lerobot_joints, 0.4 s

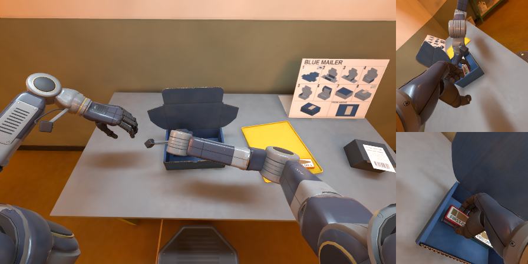R joints 2 51 -80 84 14 -83 75, 477 79 55, 0 0 -100, 100 5 0, 39, tips 15 19 124, 21 73 125, 4 73 126, -13 73 121, -27 70 109. L joints 70 74 -78 84 116 -88 -74, 438 269 202, 0 -14 -99, -2 99 -14, 51, tips 15 -14 124, 21 -80 125, 4 -81 125, -12 -81 122, -28 -83 109. Torso joints 602. Base. Head 0 53. Camera 108 2 655, 60 0 -80, 0 -100 0
{"right_j1.pos": 2.0, "right_j2.pos": 50.7, "right_j3.pos": -79.7, "right_j4.pos": 83.9, "right_j5.pos": 14.3, "right_j6.pos": -83.5, "right_j7.pos": 74.6, "right_grip.pos": 40, "right_thumb_x.pos": 15.0, "right_thumb_y.pos": 19.3, "right_thumb_z.pos": 124.2, "right_index_x.pos": 21.0, "right_index_y.pos": 72.9, "right_index_z.pos": 125.4, "right_middle_x.pos": 3.7, "right_middle_y.pos": 73.0, "right_middle_z.pos": 125.6, "right_ring_x.pos": -12.6, "right_ring_y.pos": 72.9, "right_ring_z.pos": 121.5, "right_little_x.pos": -27.3, "right_little_y.pos": 69.6, "right_little_z.pos": 108.9, "left_j1.pos": 69.6, "left_j2.pos": 74.0, "left_j3.pos": -78.0, "left_j4.pos": 84.1, "left_j5.pos": 116.4, "left_j6.pos": -88.1, "left_j7.pos": -74.5, "left_grip.pos": 54, "left_thumb_x.pos": 15.4, "left_thumb_y.pos": -13.8, "left_thumb_z.pos": 124.2, "left_index_x.pos": 21.0, "left_index_y.pos": -79.8, "left_index_z.pos": 125.2, "left_middle_x.pos": 4.2, "left_middle_y.pos": -80.6, "left_middle_z.pos": 125.3, "left_ring_x.pos": -12.5, "left_ring_y.pos": -81.3, "left_ring_z.pos": 121.5, "left_little_x.pos": -27.5, "left_little_y.pos": -83.3, "left_little_z.pos": 109.5, "t1.pos": 602.2, "forward.pos": 0.0, "left.pos": 0.0, "turn_left.pos": 0.0, "pan.pos": 0.1, "tilt.pos": 52.7}

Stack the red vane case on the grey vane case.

{"right_j1.pos": 2.0, "right_j2.pos": 50.4, "right_j3.pos": -79.8, "right_j4.pos": 83.7, "right_j5.pos": 14.0, "right_j6.pos": -83.1, "right_j7.pos": 74.8, "right_grip.pos": 44, "right_thumb_x.pos": 14.9, "right_thumb_y.pos": 17.1, "right_thumb_z.pos": 124.3, "right_index_x.pos": 21.0, "right_index_y.pos": 75.6, "right_index_z.pos": 125.5, "right_middle_x.pos": 3.7, "right_middle_y.pos": 75.5, "right_middle_z.pos": 125.6, "right_ring_x.pos": -12.6, "right_ring_y.pos": 75.6, "right_ring_z.pos": 121.6, "right_little_x.pos": -27.2, "right_little_y.pos": 72.1, "right_little_z.pos": 108.9, "left_j1.pos": 69.6, "left_j2.pos": 74.0, "left_j3.pos": -78.0, "left_j4.pos": 84.0, "left_j5.pos": 116.4, "left_j6.pos": -88.1, "left_j7.pos": -74.5, "left_grip.pos": 54, "left_thumb_x.pos": 15.4, "left_thumb_y.pos": -13.6, "left_thumb_z.pos": 124.2, "left_index_x.pos": 21.1, "left_index_y.pos": -79.8, "left_index_z.pos": 125.3, "left_middle_x.pos": 4.2, "left_middle_y.pos": -80.6, "left_middle_z.pos": 125.3, "left_ring_x.pos": -12.5, "left_ring_y.pos": -81.1, "left_ring_z.pos": 121.5, "left_little_x.pos": -27.6, "left_little_y.pos": -83.2, "left_little_z.pos": 109.5, "t1.pos": 602.2, "forward.pos": 0.0, "left.pos": 0.1, "turn_left.pos": 0.0, "pan.pos": 0.1, "tilt.pos": 52.7}
